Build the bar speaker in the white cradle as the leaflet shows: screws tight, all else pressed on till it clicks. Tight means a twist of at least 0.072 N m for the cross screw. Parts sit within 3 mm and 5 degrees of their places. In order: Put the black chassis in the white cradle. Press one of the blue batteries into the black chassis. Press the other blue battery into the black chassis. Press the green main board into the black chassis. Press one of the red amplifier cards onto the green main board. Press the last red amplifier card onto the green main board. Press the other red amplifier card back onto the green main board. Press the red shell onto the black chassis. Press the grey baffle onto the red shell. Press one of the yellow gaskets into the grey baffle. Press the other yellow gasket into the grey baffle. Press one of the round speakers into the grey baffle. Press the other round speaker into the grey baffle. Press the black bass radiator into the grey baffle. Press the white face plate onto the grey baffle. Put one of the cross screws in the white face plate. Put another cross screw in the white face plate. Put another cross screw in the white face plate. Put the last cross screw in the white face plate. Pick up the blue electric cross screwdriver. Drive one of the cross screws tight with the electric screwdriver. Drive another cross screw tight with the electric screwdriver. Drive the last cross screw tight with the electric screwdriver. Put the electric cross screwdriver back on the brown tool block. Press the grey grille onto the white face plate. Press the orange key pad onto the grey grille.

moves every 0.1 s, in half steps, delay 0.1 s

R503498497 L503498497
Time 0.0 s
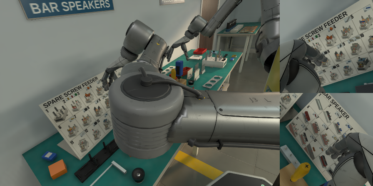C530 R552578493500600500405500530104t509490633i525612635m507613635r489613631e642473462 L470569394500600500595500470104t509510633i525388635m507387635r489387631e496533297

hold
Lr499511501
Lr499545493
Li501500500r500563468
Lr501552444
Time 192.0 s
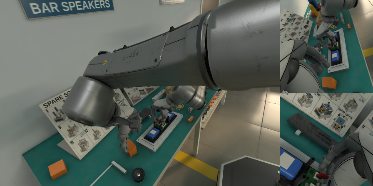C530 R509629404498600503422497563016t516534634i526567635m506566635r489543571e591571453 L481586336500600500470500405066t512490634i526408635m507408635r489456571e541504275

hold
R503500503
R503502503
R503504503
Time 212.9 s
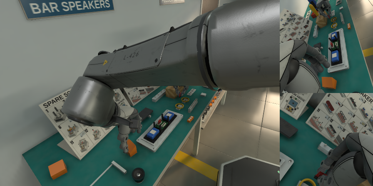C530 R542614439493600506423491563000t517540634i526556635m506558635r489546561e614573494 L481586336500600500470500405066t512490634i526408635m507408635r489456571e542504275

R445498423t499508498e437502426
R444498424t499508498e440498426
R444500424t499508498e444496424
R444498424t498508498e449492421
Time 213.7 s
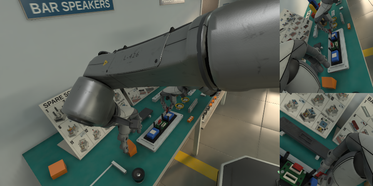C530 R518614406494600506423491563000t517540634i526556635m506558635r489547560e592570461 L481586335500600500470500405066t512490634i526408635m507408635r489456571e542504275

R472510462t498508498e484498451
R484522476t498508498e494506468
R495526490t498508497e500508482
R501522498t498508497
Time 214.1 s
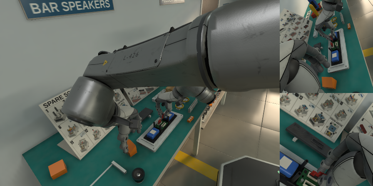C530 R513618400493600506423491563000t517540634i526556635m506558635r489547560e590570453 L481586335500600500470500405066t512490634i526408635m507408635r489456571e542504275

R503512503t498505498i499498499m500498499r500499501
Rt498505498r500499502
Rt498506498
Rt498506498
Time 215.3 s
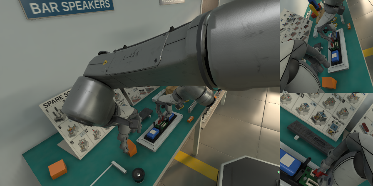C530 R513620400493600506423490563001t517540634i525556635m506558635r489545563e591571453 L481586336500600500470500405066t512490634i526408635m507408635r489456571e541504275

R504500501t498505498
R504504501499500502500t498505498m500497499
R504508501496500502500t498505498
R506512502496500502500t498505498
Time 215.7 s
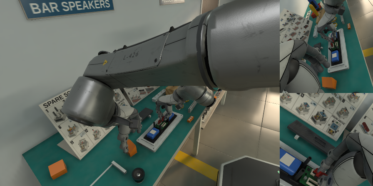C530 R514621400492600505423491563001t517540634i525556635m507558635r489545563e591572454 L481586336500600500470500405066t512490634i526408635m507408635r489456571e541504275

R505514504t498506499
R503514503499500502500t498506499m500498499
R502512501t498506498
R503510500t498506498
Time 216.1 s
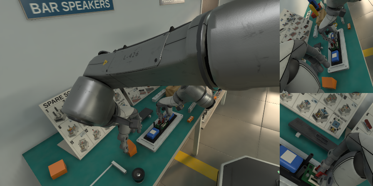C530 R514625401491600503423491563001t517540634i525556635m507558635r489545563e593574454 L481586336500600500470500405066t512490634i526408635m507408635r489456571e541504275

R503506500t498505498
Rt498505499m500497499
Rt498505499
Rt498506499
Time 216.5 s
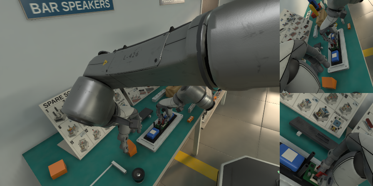C530 R514626400491600503423491563001t517540634i525556635m507558635r489545563e593575454 L481586336500600500470500405066t512490634i526408635m507408635r489456571e541504275

Rt498506498
R502498501498500499500t498506498
R502498501497502497500t498505498
Rt498505498
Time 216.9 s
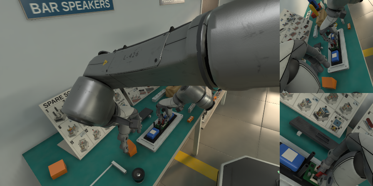C530 R514626401492600502423493563001t517540634i525556635m507558636r489545563e593575454 L481586336500600500470500405066t512490634i526408635m507408635r489456571e541504275

R503498500t498505498
Rt498506498
R503500500t498506498
R503502500t498506499
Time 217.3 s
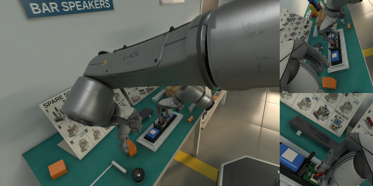C530 R514626400493600502423493564001t517540634i525556635m507558636r489545563e593575454 L481586336500600500470500405066t512490634i526408635m507408635r489456571e541504275

Rt498506499
R502502501t498506498
Rt498506498
R503504503498500499500t498506498
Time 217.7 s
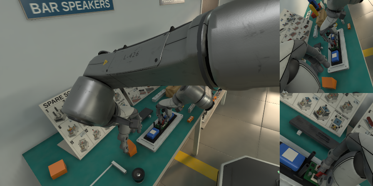C530 R514626400492600502423493564001t517540634i525556635m507558635r489545563e593575453 L481586335500600500470500405066t512490634i526408635m507408635r489456571e541504275

Rt498507498
R503504503t498508497i500497499r500501499
Rt498509497
Rt498509497r500501498
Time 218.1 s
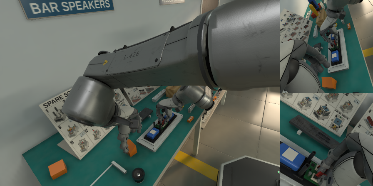C530 R514627400493600502423493564000t517540634i526556635m507557635r489546562e593575453 L481586335500600500470500405066t512490634i526408635m507408635r489456571e541504275

Rt498508497
Rt497508497
Rt497508497
R503500500t497508497i499497499
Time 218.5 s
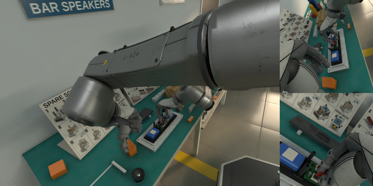C530 R514627400493600502423493564000t517540634i526556635m507557635r489546560e593575453 L481586335500600500470500405066t512490634i526408635m507408635r489456571e541504275

R502498501497500500500t497508497
R502496501493498499500t497508497m500497498
R502496501491498498500t497508498
R502498501496498499500t497507498m500498499
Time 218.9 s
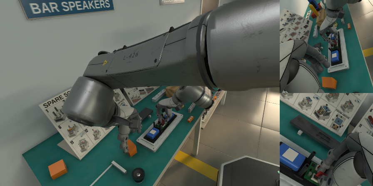C530 R514626400494600498423496563001t517540634i526556635m507558635r489546560e593575455 L481586336501600500470500405066t512490634i526408635m507408635r489456571e541504275

R503498503t498505499i499498500r500500501
Rt498506499
Rt498506498r500499502
Rt498506498
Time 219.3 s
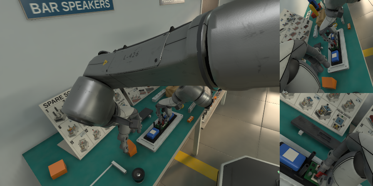C530 R514626400494600498422496563001t517540634i525556636m507558635r489546562e594575455 L481586335500600500470500405066t512490634i526408635m507408635r489456571e541504275

Rt498506498
Rt498506498
Rt498506498
R502500501t498506498
Rt498506498
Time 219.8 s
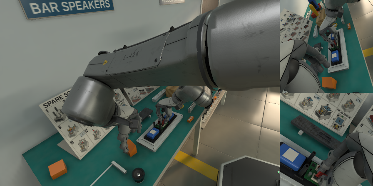C530 R514626400494600498422496563001t517540634i525556636m507558635r489545563e594575455 L481586335500600500470500405066t512490634i526408635m507408635r489456571e541504275

Rt498506498
Rt498507498i500497499
Rt498508497r500501499
Rt498509497i499497498
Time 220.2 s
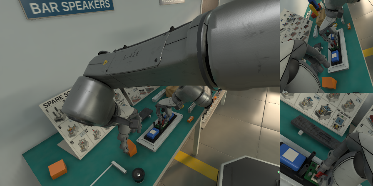C530 R514626400494600498422496563001t517540634i526556636m507558635r489546562e593575455 L481586336500600500470500405066t512490634i526408635m507408635r489456571e541504275

Rt498509497r500501498
R503500503t498508498
R503502503t498508498
Rt498508498
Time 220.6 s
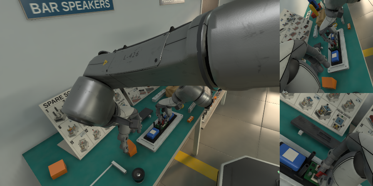C530 R514626400493600498422496563001t517540634i525556635m507558635r489547560e594575455 L481586335500600500470500405066t512490634i526408635m507408635r489456571e541504275

R502504501t497508497
Rt497508497
Rt497508497
R503506503t497508497
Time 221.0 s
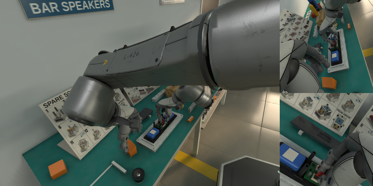C530 R514626400493600498422496563000t517540634i525556635m507557635r489547560e594575455 L481586335500600500470500405066t512490634i526408635m507408635r489456571e541504275

Rt497508497
Rt497508497
R503504500498500499500t497507498
Rt497507498
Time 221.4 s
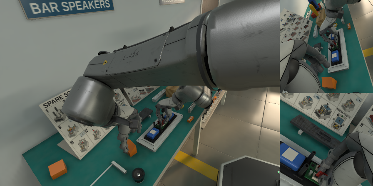C530 R513627401494600498422496563001t517541633i525557635m507558635r489547560e594576455 L481586336500600500470500405066t512490634i526408635m507408635r489456571e541504275

R504502498t497507498
Rt497507498m499497499
Rt497507498
R504504498t497507498
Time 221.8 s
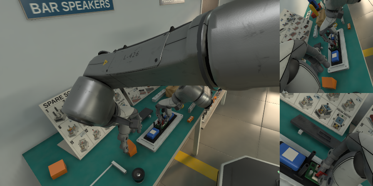C530 R514627401494600498422496563001t517541634i525557635m507558635r489547560e594576455 L481586336500600500470500405066t512490634i526408635m507408635r489456571e541504275

R504506498t497507498
Rt497507498e497496497
R506508500t497507498m500497499
Rt497507498
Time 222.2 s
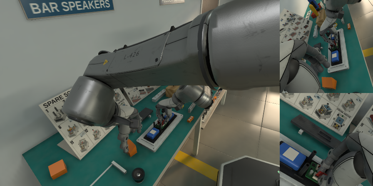C530 R514627400493600499422496563000t517541634i525557635m507558635r489547560e593575455 L481586335500600500470500405066t512490634i526408635m507408635r489456571e541504275

Rt497507498
Rt497507497
Rt497508497
Rt497508497
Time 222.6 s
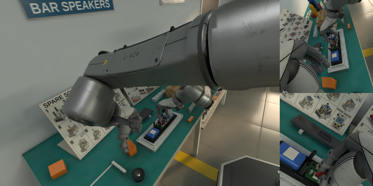C530 R514627400493600499422496563000t517541634i525557635m507558635r489547560e593575455 L481586335500600500470500405066t512490634i526408635m507408635r489456571e541504275

Rt497507498
Rt497507498
R503504500t497507498
R503502500t497506498i500497499m500498499
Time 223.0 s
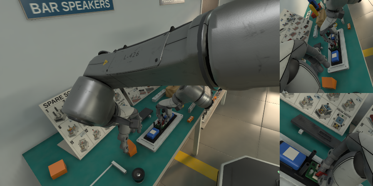C530 R514627400493600499422496563000t517540634i525557635m507558635r489547560e593575455 L481586335500600500470500405066t512490634i526408635m507408635r489456571e541504275

Rt499502500i500499500m500499500
R506502500t500499500i500501500m500501500
R507502498
R507502498i500501500m500502500
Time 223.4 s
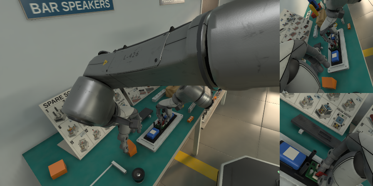C530 R514627400494600498422496563003t517539634i526558635m507558635r489547560e593575455 L481586336500600500470500405066t512490634i526408635m507408635r489456571e541504275

R505500497t500499500i500501500
R504498498t499497500i499503500m500503500
Rt500498500i499503499m500503500
Rm500504500
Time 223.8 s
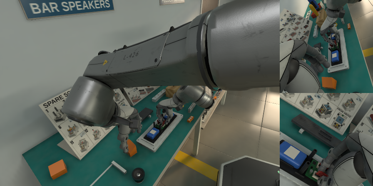C530 R515627400494600498422496563007t516537634i525561635m507561635r489547560e594575455 L481586336500600500470500405066t512490634i526408635m507408635r489456571e541504275

Rt500501500i500501500
hold
hold
Ri500499500
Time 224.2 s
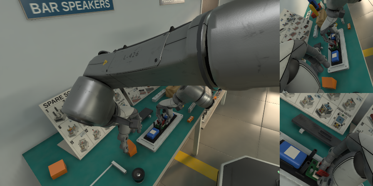C530 R515627400494600498422497563008t516538634i525562635m507563635r489547560e594575455 L481586336500600500470500405066t512490634i526408635m507408635r489456571e541504275

hold
R503494500
R504488501m500500501
R502480501t500499500i500501500m500501501
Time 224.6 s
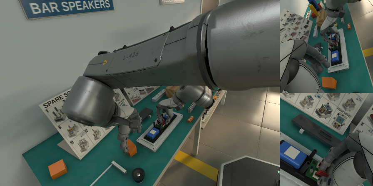C530 R515626400494600498422497563008t517538634i525562635m507563635r489547560e593575455 L481586335500600500470500405066t512490634i526408635m507408635r489456571e541504275

R500474503t500501500i500499500m500499500
R497472503501500498500t500498500i500503500m500502500r500499503
R496470505504500498500t500499500i500502500m500501500r500499506
R492470506505500497500t500497500i500504500m500503500r500499506
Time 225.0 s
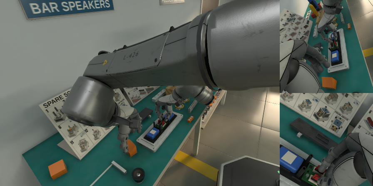C530 R514620401495600500422496563011t516537634i525564635m507565635r489545565e592573455 L481586336500600500470500405066t512490634i526408635m507408635r489456571e541504275

R491474508504500495500r500499506
R493478508503502497500r500498505
R495480506504502498500
R497488503
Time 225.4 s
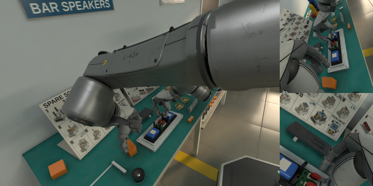C530 R511616402497600502423496563015t516535634i525566635m507566635r489543571e590569454 L481586336500600500470500405066t512490634i526408635m507408635r489456571e541504275

Rr500500501e493490499
hold
hold
hold
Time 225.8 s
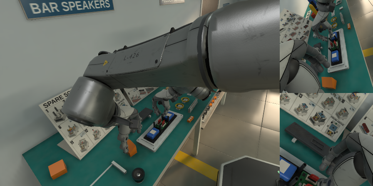C530 R511616402497600503423496563015t516535634i525566635m507566635r489544571e589568454 L481586336500600500470500405066t512490634i526408635m507408635r489456571e542504275

hold
Rt500499500i501501500
Rt499493502i500510502m499495496
Rt496478503i498526503m499483480
Rt494466501i495535501m499482463
Rt495465497i492531497m499488456
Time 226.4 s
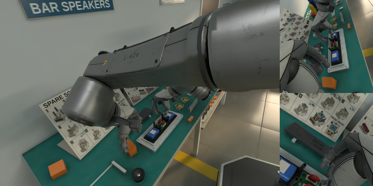C530 R511616402497600503423496563040t512514637i524591639m505550613r489544571e589568454 L481586336500600500470500405066t512490634i526408635m507408635r489456571e542504275

Rt497476496i493522496m501498469
Rm501500485
Ri498504499m501500495
hold
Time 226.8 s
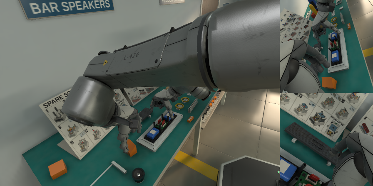C530 R511616402497600503423496563073t509491633i517612634m506547582r489544571e589568454 L481586336500600500470500405066t512490634i526408635m507408635r489456571e542504275

hold
Rt501505500i500493501
Rt501509501i500490501
Rt502511501i500489501
Rt502510500i500491500
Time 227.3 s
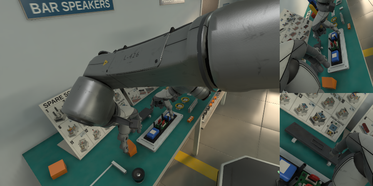C530 R511616402497600503423496563062t510497634i516603635m507547581r489544571e589568454 L481586336500600500470500405066t512490634i526408635m507408635r489456571e542504275

Rt502511500i500490500
Rt502510500i500490500
Rt502510500i500490500
Rt502510500i500490500
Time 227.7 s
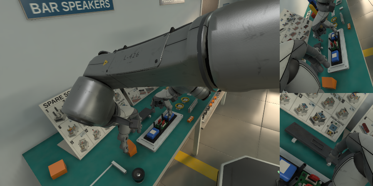C530 R511616402497600503423496563042t512510634i516591636m507547581r489544571e589568454 L481586336500600500470500405066t512490634i526408635m507408635r489456571e542504275

Rt502510500i500489500
Rt502509500i500489500
Rt501507500i500489500
Rt501507500i500489500
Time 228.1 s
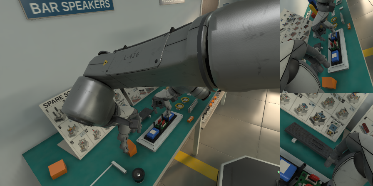C530 R511616402497600503423496563023t514522634i516577636m507547581r489544571e589568454 L481586336500600500470500405066t512490634i526408635m507408635r489456571e542504275

Rt501508500i500489500
Rt501509501i500494500
Rt502510500i501495499
Rt500506498i501490497m500500499r500500499
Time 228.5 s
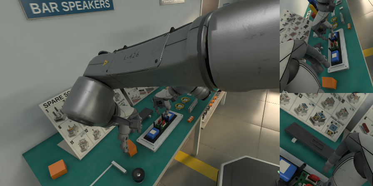C530 R511616402497600503423496563008t515532635i517566636m507547581r489544571e589568454 L481586336500600500470500405066t512490634i526408635m507408635r489456571e542504275

Rt500501500i500498500r499500500
Rt500501501r500500501
Rt500507498i501496498m500500499r500500499
Rt500501500i500501500m499500500r501500500
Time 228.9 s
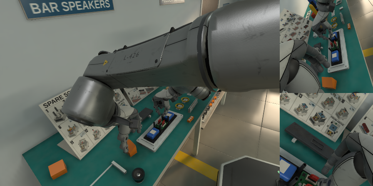C530 R511616402497600503423496563002t516536635i517562635m507547580r489543572e589568454 L481586336500600500470500405066t512490634i526408635m507408635r489456571e542504275

R503500500t500500501m500500501
Rt500498501m500500501r500500501
R504502501
hold
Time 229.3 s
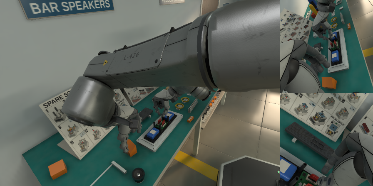C530 R511616402498600503423496563000t516538634i517562635m507547581r490543571e589568454 L481586336500600500470500405066t512490634i526408635m507408635r489456571e542504275

R502502501
hold
R503502500
hold
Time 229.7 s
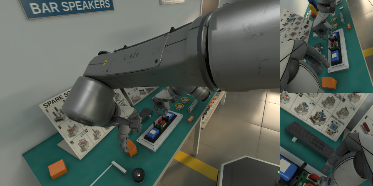C530 R511617402498600503423496563000t517538634i517562635m507547581r489544572e589569454 L481586336500600500470500405066t512490634i526408635m507408635r489456571e542504275

R503500500
R503500500
R503502500
R504502501
